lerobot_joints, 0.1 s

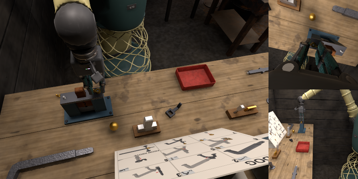R joints 156 7 -11 99 -2 -57 3, 721 -377 167, 0 1 -100, -26 -97 -1, 26. Torso joints 430. Base. Camera 1058 -406 629, -48 25 -84, 43 90 1
{"j1.pos": 156.1, "j2.pos": 6.8, "j3.pos": -11.2, "j4.pos": 99.0, "j5.pos": -1.5, "j6.pos": -56.5, "j7.pos": 2.7, "grip.pos": 23, "t1.pos": 429.9, "forward.pos": 0.0, "left.pos": 0.0, "turn_left.pos": 0.0}

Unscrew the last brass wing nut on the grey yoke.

{"j1.pos": 154.5, "j2.pos": 0.1, "j3.pos": -17.5, "j4.pos": 99.3, "j5.pos": 8.7, "j6.pos": -56.4, "j7.pos": 24.3, "grip.pos": 23, "t1.pos": 429.9, "forward.pos": 0.0, "left.pos": 0.0, "turn_left.pos": 0.0}
